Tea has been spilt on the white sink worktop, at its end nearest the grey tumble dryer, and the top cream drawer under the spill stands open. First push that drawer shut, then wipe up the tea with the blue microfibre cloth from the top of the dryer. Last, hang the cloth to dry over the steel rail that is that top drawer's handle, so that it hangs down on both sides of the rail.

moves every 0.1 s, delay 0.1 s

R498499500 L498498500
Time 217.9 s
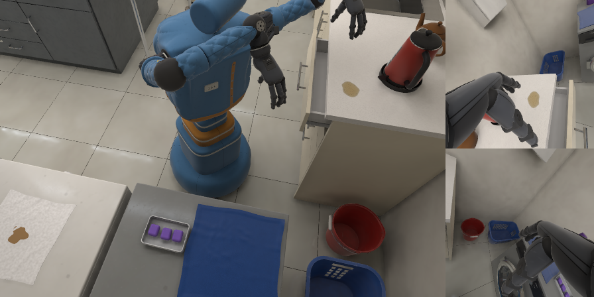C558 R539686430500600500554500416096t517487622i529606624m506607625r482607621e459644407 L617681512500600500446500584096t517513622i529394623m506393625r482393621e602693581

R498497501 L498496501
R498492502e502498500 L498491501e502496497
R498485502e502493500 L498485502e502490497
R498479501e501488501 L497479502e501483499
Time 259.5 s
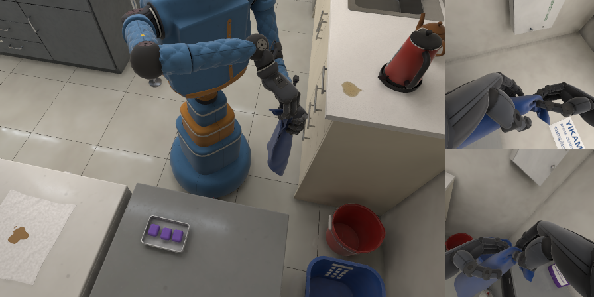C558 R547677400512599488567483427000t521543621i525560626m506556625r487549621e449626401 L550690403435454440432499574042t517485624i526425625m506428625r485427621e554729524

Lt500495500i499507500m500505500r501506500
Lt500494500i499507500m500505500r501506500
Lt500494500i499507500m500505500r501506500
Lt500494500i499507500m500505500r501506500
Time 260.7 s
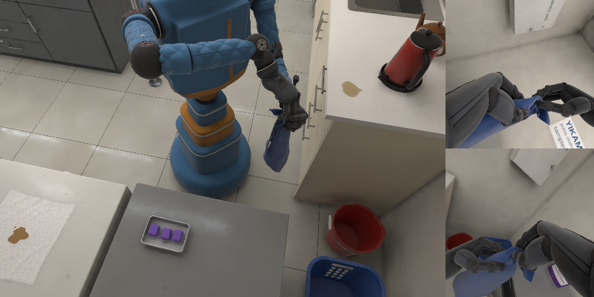C558 R547677400512599488567483427000t521543621i525560626m506556625r487549621e449626401 L550690403435454440432499574008t517470625i524445626m506446626r487449621e554729524

Lt500497499m500507499
Lt501488497i499508498m500504498
Lt501480494i499513496m500504496
Lt502474492i499516494m500506496
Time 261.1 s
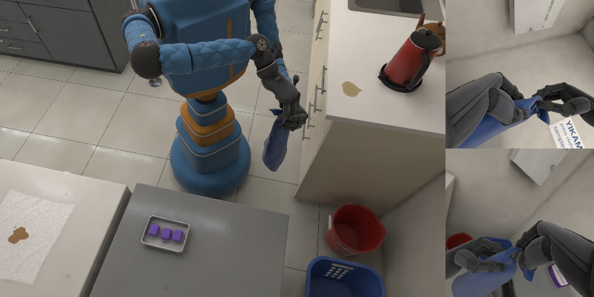C558 R547677400512599488567483427000t521543621i525560626m506556625r487549621e449626401 L550690403435454440432499574006t516469625i524446626m506448625r487452621e554729524

hold
hold
hold
hold
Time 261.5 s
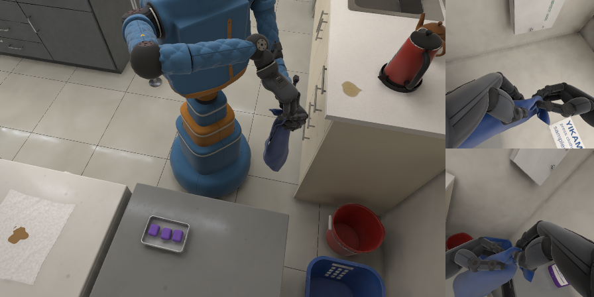C558 R547677400512599488567483427000t521543621i525560626m506556625r487549621e449626401 L550690403435454440432499574005t516468624i524446626m506447626r487452621e554729524

hold
hold
hold
hold
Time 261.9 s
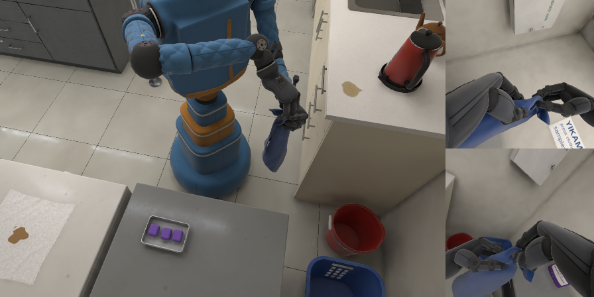C558 R547677400512599488567483427000t521543621i525560626m506556625r487549621e449626401 L550690403435454440432499574005t516468624i524446626m506447626r487452621e554729524

hold
hold
Rt500521490i498480492m500492496r500502501
Rt498504497i500493496m500503498r499512501
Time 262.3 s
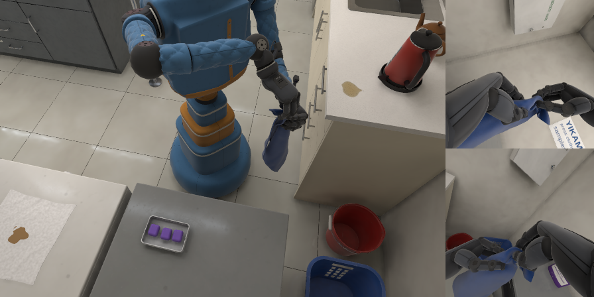C558 R547677400512599488567483427000t521543622i525560626m506556625r487549621e449626401 L550690403435454440432499574005t516468624i524446626m506447626r487452621e554729524

Rt496483502i501509499m500511499r498523502
Rt496476502i501514499m500516499r498519500
Rt497475502i502517500m500516500r499509499
Rt499486501i501509500m500510501r499507499
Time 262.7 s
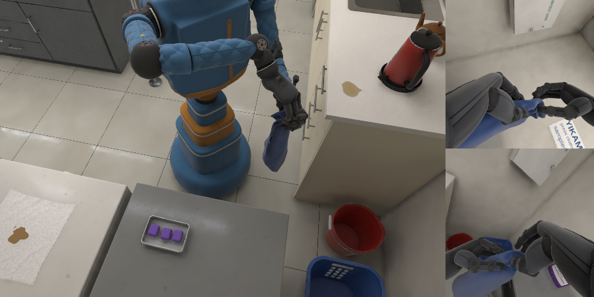C558 R547677400512599488567483428034t517522623i526573625m506572624r485570622e449626401 L550690404435454440432499574004t516468624i524447626m506447626r487452621e554729524

Rt500496500i500502500m500503500
hold
hold
Rt500501500
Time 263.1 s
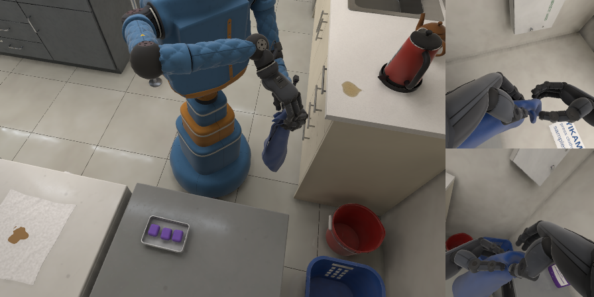C558 R547677400512599488567483428041t517518623i526575625m506575624r485575621e449626401 L550690403435454440432499574004t516468624i524447626m506447626r487452621e554729524

hold
hold
hold
hold
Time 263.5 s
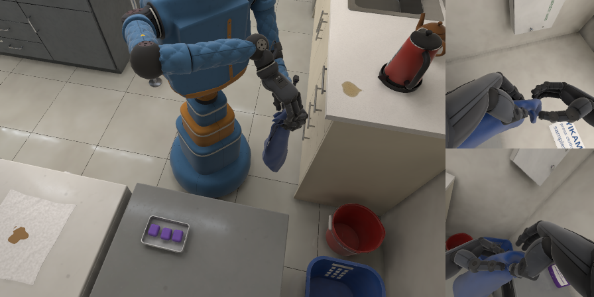C558 R547677400512599488567483428040t517518624i526575625m506575624r485575621e449626401 L550690403435454440432499574004t516468624i524447626m506447626r487452621e554729524

hold
hold
R486483492t500499500i500501500m500501500r500501500
R472469484499499500500t500497500i500503500m500503500r500503500
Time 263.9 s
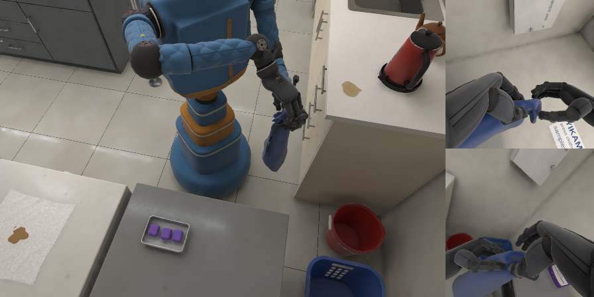C558 R545674399512599487567483428040t517518624i526575625m506575624r485575621e446625401 L551690404435453440432499574004t516468624i524447626m506447626r487452621e554729524

R465470483499496498500t500492500i501508500m500508500r499508500
R465481485498493497500t500487500i501513500m500513500r499513500 L501498504
R465494486497489496500t500483500i502516500m500516500r499515500e451508494 L514499517e512500514
R466503488496486495500t500483500i502516500m500517500r499516499 L528499531499500499500e521499527
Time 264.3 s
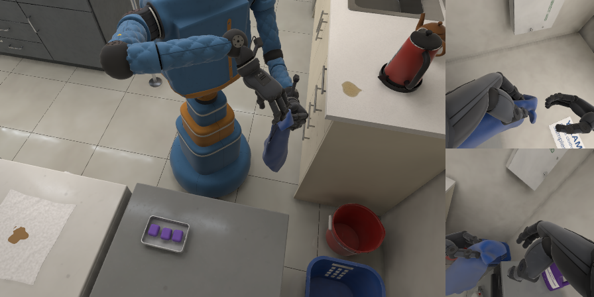C558 R530666391518597486573477436066t517506624i527588625m506588625r484588622e426624398 L553690406435454440432499574004t516468624i524447626m506447626r487452621e556729527

R467508492495485494500t500488500i501511500r499512499 L531500533499501496500e524495527
R470511495494485493500 L528500525500503493500e523492519
R475516499493486492500 L522502514500506490500e524489507
R482521503493488492500 L519504506500507487500e526487498
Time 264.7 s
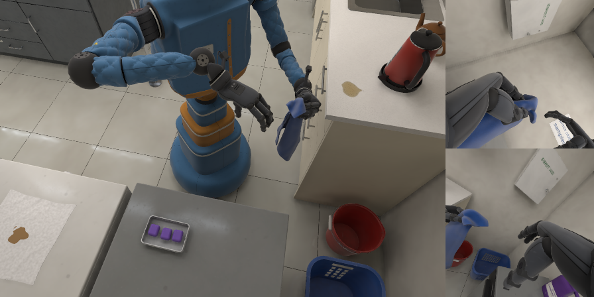C558 R518671388532593482582464456089t517494624i528599625m506600625r483600621e404635398 L565691417428460443436506577004t516468624i524447626m506447625r487452621e567726537

R489526510492489491500 L518503502499507485500e526485493
R494529515491489490500 L517503502499508484500e525484491
R497528517491491490500 L515502502500507485500e522485490
R499526516492492491500 L514502502500506487500
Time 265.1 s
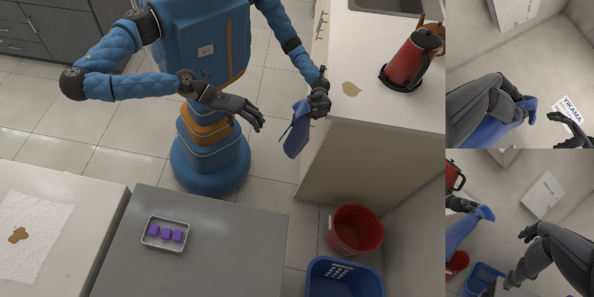C558 R515683393548585476581447475089t517494624i528599625m506600624r483600621e395649399 L572693418415478452448520583004t517468625i524447625m506448625r487452621e578719534

R500522515494492493500e493542504 L511502501500505489500
R500516511495494495500e494546506 L508501501500504492500i499514495
R499512507496497495500e495544508 L505500501500503494500
R499510507497497496500e496542510 L504500501500503494500
